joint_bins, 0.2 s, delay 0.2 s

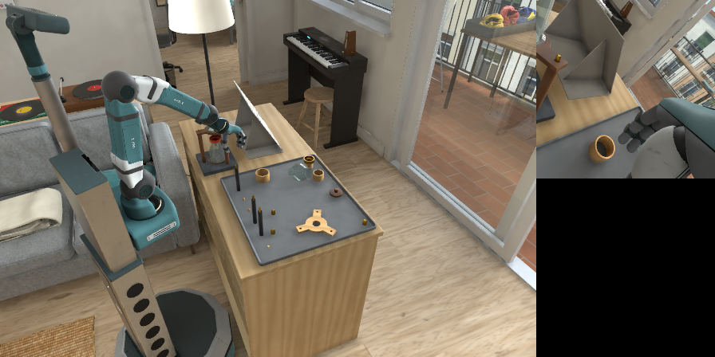R joints -4 0 131 12 0, 498 43 236, 0 0 -100, 100 6 0, 47, tips 15 15 125, 21 77 126, 4 77 126. Torso joints 627. Base. Camera -251 -1056 1094, 51 60 -62, 74 -67 -4

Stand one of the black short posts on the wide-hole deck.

129 144 133 107 128 110 128 128 128 128 128 128 128 128 128 128 128 128 128
